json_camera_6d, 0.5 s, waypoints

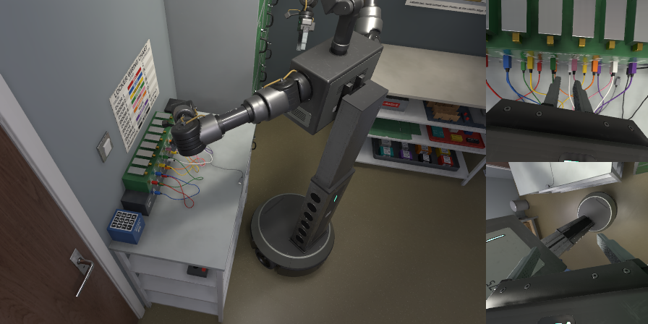R 271 -536 1577, -12 95 29, 1 -30 96, 110. L -311 -71 1549, -44 46 77, 34 -71 61, 25. Base. Camera 1348, 5 -63 -77
{"right": {"position": [0.271, -0.536, 1.577], "rotation": [-0.993, -0.118, -0.031, 0.006, -0.296, 0.955], "gripper": 0.110}, "left": {"position": [-0.311, -0.071, 1.549], "rotation": [-0.835, -0.528, -0.156, 0.337, -0.714, 0.614], "gripper": 0.025}, "base": [0.000, 0.000, 0.000]}

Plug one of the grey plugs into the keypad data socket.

{"right": {"position": [0.270, -0.536, 1.578], "rotation": [-0.993, -0.118, -0.031, 0.006, -0.295, 0.955], "gripper": 0.110}, "left": {"position": [-0.218, -0.163, 1.634], "rotation": [-0.695, -0.718, 0.047, 0.627, -0.572, 0.528], "gripper": 0.025}, "base": [0.000, 0.000, 0.000]}
